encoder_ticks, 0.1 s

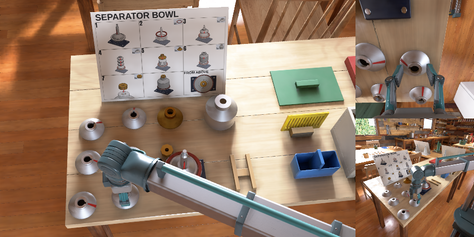R joints 32 83 156 199 0 -84 -32, 733 -435 834, 0 0 -100, 0 100 0, 56. Torso joints 664. Camera 652 -24 1942, -8 -50 -86, -99 11 2
2417,2998,156,199,2045,1098,1679,56,664

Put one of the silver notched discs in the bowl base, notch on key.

2417,2998,156,199,2045,1098,1679,16,664
